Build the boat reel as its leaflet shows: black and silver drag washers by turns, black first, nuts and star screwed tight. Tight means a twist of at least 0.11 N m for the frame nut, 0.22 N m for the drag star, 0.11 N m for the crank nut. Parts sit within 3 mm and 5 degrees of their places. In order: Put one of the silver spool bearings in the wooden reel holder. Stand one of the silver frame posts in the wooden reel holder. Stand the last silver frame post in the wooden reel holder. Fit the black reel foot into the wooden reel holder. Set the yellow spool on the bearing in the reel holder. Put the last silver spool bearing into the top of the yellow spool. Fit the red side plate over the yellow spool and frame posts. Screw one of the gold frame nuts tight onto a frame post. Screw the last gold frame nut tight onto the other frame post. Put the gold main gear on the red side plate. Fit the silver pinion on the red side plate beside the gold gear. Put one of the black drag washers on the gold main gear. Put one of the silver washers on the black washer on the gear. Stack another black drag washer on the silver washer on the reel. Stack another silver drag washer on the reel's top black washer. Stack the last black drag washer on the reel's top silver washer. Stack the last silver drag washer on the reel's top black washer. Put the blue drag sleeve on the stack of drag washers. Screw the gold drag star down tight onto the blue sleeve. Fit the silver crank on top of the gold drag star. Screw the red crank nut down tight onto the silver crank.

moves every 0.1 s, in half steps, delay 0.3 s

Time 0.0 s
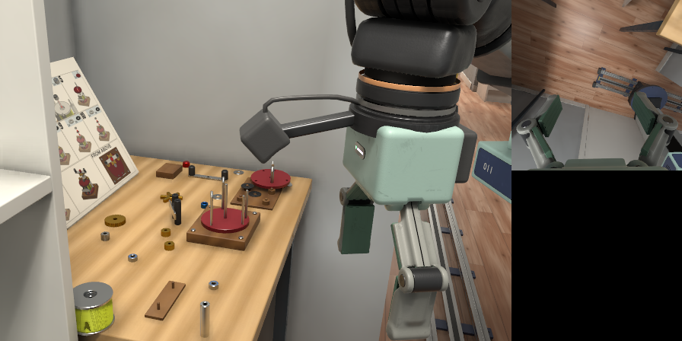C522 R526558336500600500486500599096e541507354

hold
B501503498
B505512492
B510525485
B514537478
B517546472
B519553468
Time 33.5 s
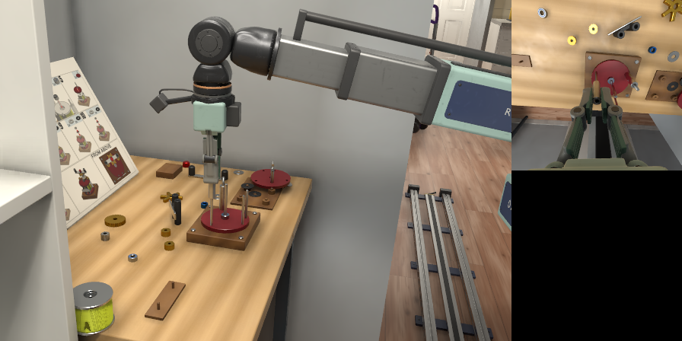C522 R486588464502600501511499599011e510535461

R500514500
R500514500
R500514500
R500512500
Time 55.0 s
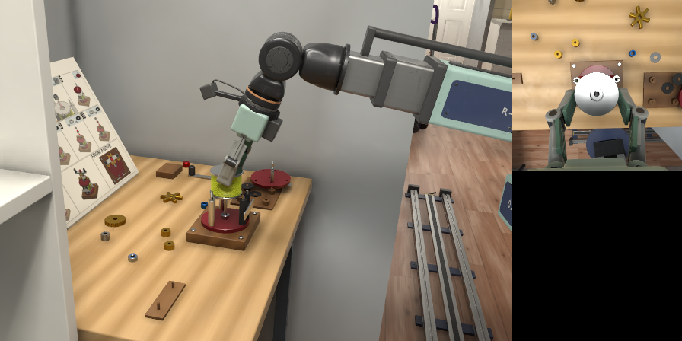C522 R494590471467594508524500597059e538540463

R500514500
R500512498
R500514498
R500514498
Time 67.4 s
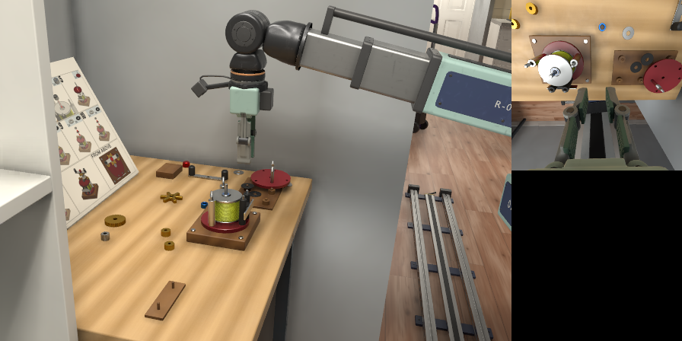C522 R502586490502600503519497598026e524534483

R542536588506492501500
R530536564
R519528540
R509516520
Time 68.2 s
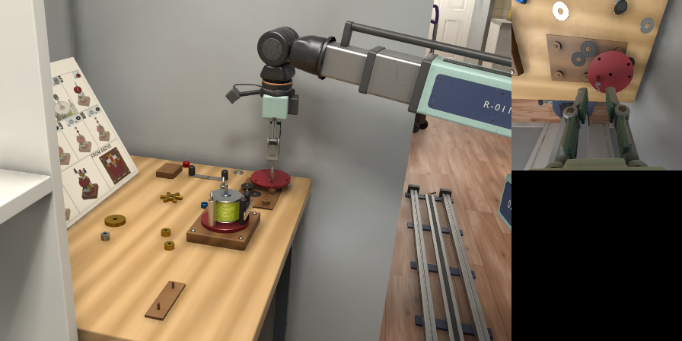C522 R516596519501600507510493599026e537542504

R502506500500498502500
R502516502
R501532504
R499544504
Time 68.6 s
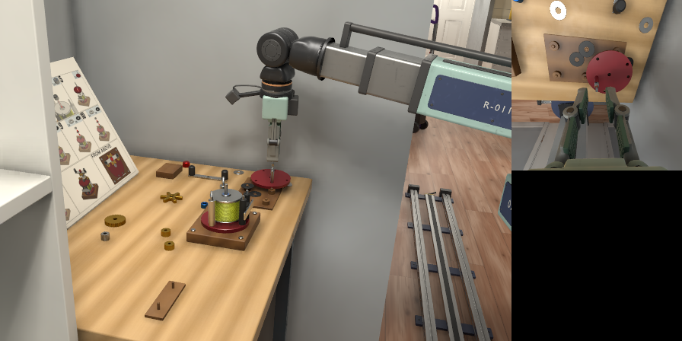C522 R516596520502600508510492599026e537542504

R501552504
R501554504
R501542504
R500528502
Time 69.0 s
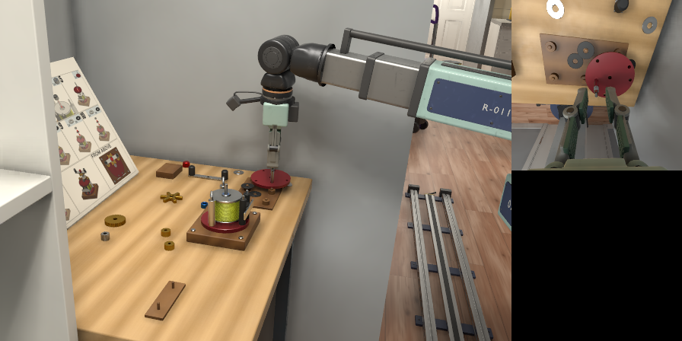C522 R516601520501600508509492599026e538546505

R500514500
R500506500500500500474
hold
hold
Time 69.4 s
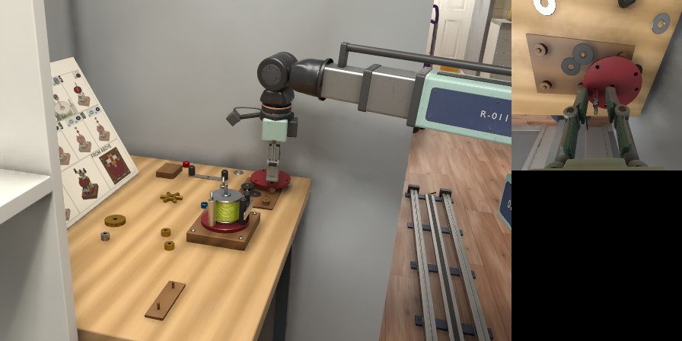C522 R516609521501600508509492599026e538553505

hold
hold
hold
hold
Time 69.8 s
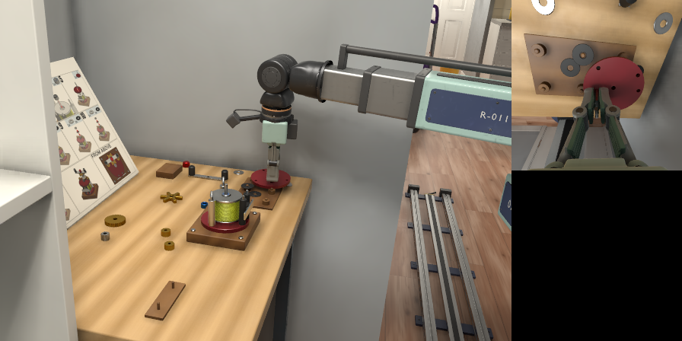C522 R516609521501600508509492599007e538553505

R500498500
R500496498500502500500
R495486493500506500500
R489474482500516502500
R476460461499536504500
R466452441497560504500
R456446423497582506500
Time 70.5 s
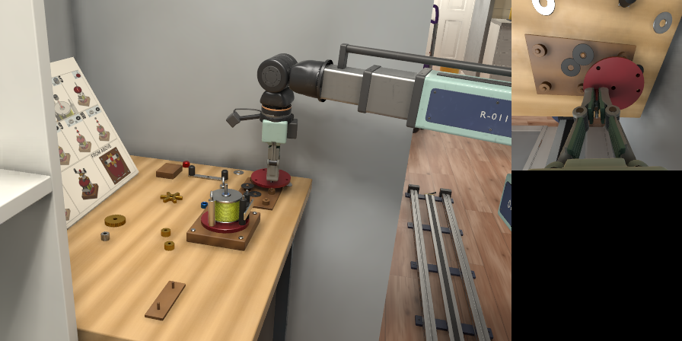C522 R516609520501600508511492599007e538553505

R450444414497596506500
R448444412497602508500
R446448412495606505500
R448452414495608505500
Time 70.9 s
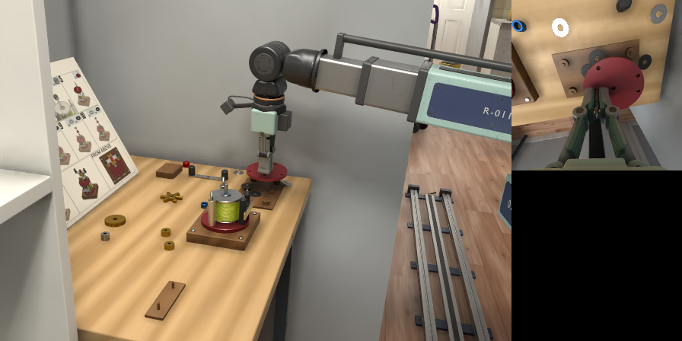C522 R511601511501600507541493591007e533546498

R448454414495608505500
R446456412495608503500
R443460409495606503500
R444472411495596503500
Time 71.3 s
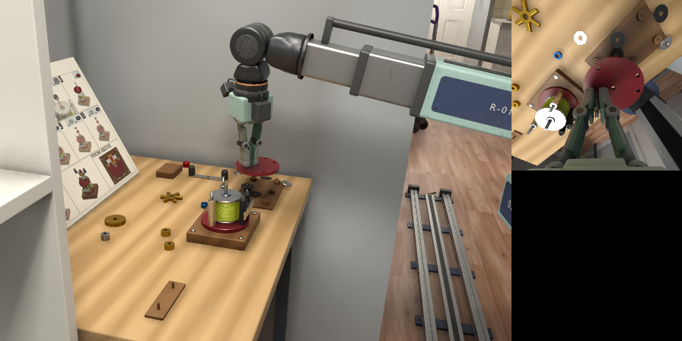C522 R501591496501600504588497548007e524538487

R451488420496584501500
R467508446496558501500
R479520470498534502500
R492520486498516502500
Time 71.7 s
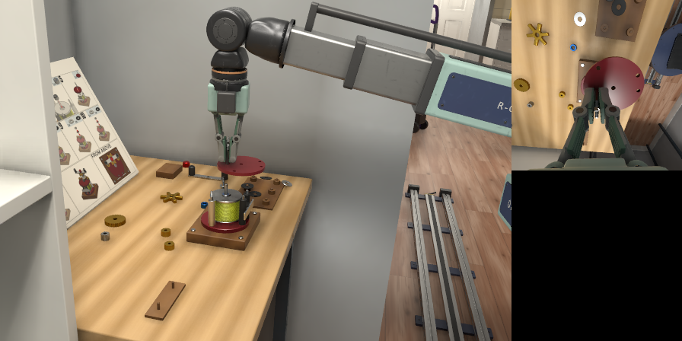C522 R491584480501600501599500486007e515532475

R499510496500506500500
hold
hold
hold
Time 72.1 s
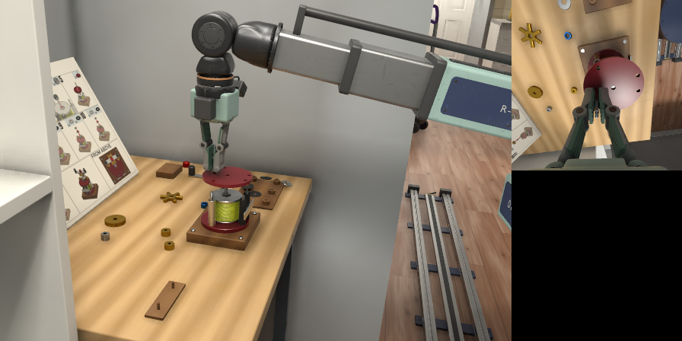C522 R486587472500600499592500460007e510534470

R498502500
R496504499502500502500
R496508499
R498510500
R500512500
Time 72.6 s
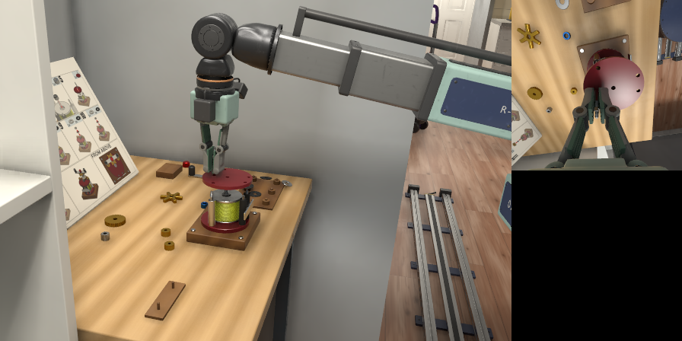C522 R486587472500600500591500460007e510534469

R500514500
R500514500
R500514502
R500514502
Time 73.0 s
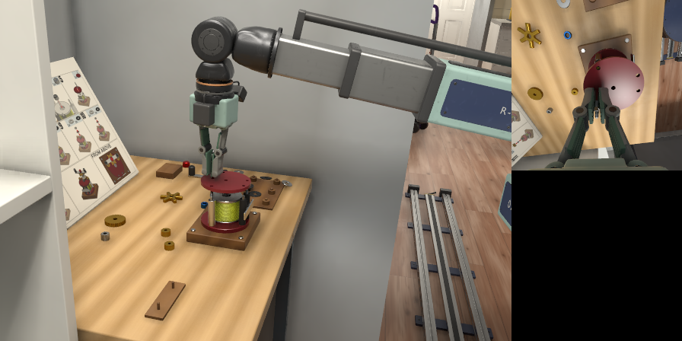C522 R485589472499600500591501459007e510535469

R500512502
R500512500
R500510500
R500508500
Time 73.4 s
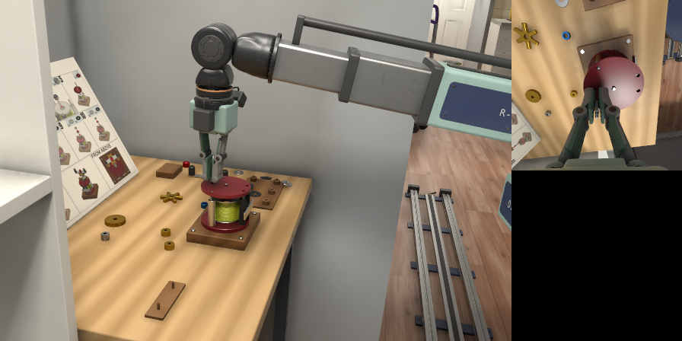C522 R485591472499600500591501459007e510538469

R500506500
hold
hold
R500502500500500500500
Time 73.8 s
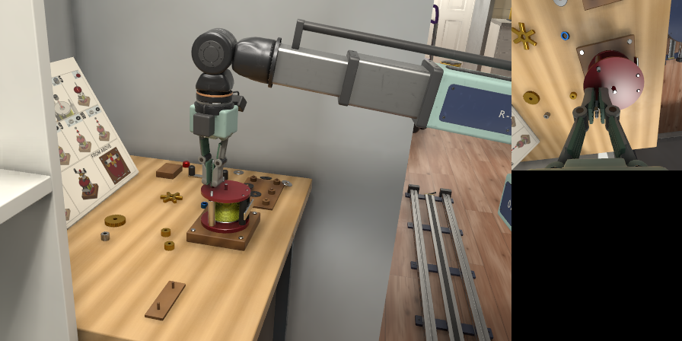C522 R485593472499600500591501459007e510539469

hold
hold
R500502500500500500514
R500502500500500500506
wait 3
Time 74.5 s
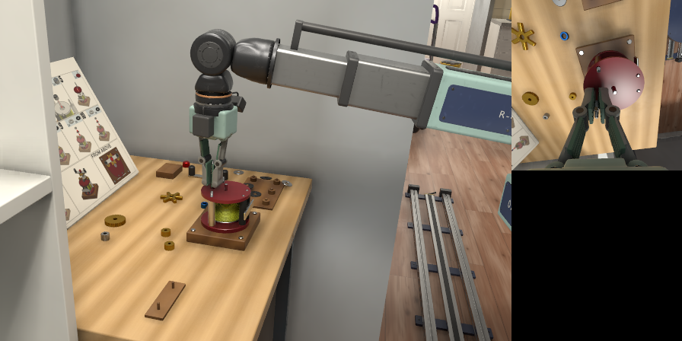C522 R485594472500600500591500459007e510540469

hold
hold
hold
R500496500
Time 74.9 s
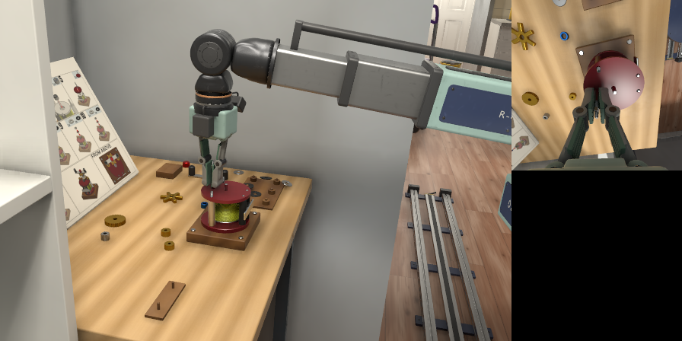C522 R485594472500600500591500459009e510540469

R498476500
R496452499500498500517
R496422497500490500500
R492408497500476500500
R481414491500448500500
